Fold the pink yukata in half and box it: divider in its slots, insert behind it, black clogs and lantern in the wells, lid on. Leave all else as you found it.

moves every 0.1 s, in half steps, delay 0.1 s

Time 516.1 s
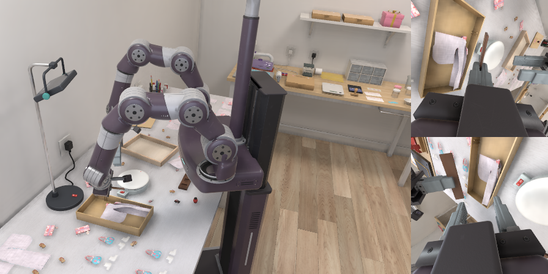C530 R425703525513575436485566574053e445596564 L422709497495576565507435576003e458604464

R488508516512500503500 L495506504491528511500
R488508516512500503505 L495506504489530510500
R488508516512500503500 L494506506489530510500
R488508516512500503500 L494508506489530510500
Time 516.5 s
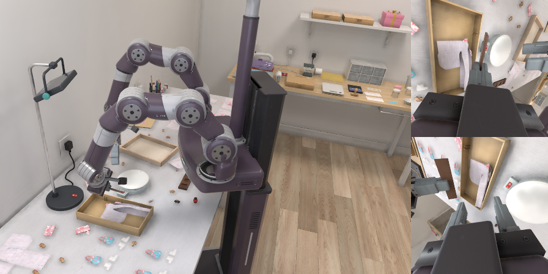C530 R422705529512581442484559579055e445595563 L421711498502580560527442577003e456606466

R488510516513500501497 L493508503490532513500
R489510514515500502500 L493508503490532513500
R487508513514500504500 L493506503491530511500
R489508514512500503500 L493508503489530510500
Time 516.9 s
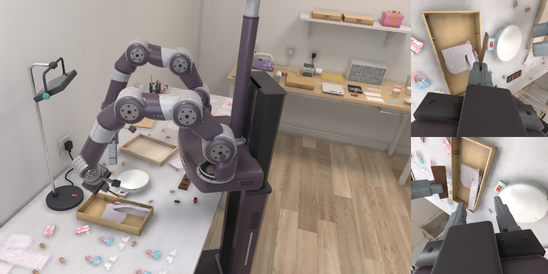C530 R419707532511586449484552584055e444595562 L419712499508584554547449572003e454607470

R489508514512500503500 L493508503489530510500
R487508513512500503500 L492508505491528511500
R488506512511500505505 L493508503491526511500
R490506513511500505500 L495506501491526511500
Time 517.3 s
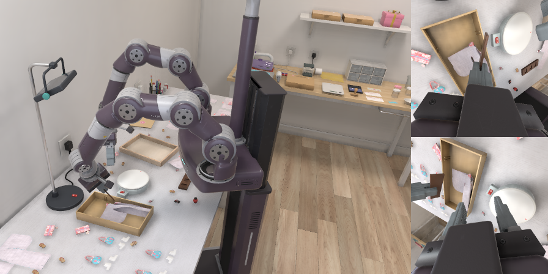C530 R416709535509591459483542589055e443596561 L417715500513589544567459562003e453609473

R490506513511500502497 L496506502492524509500
R490506513509500501500 L495506504493522507500
R490506513509500501500 L495506504493520507500
R490506513510500504500 L496508502493520507500
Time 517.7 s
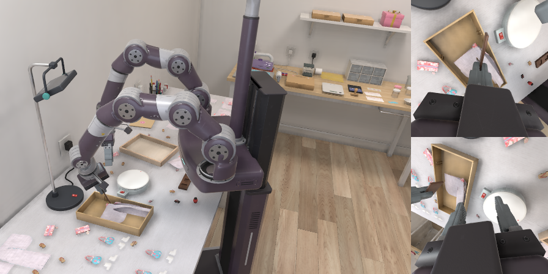C530 R413711538507593465482536592058e442596561 L416716500515592536580468550003e452611477

R490506513510500504500 L497510501492522509500
R490506513511500502500 L495510501492522509500
R488506512511500502505 L495510501493522507500
R485508512510500504503 L495512501493524507500
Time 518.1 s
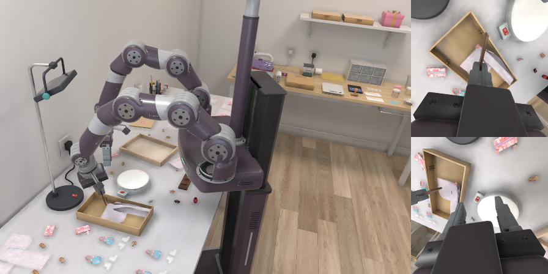C530 R411713541506596472481529594058e441597560 L414719501514595528589475538003e451612480

R487508513510500504500 L495512501492524509500
R487506513511500502500 L493512503492524509500
R489506514511500502500 L495510504492524509500
R489506514510500504500 L495512501492522509500
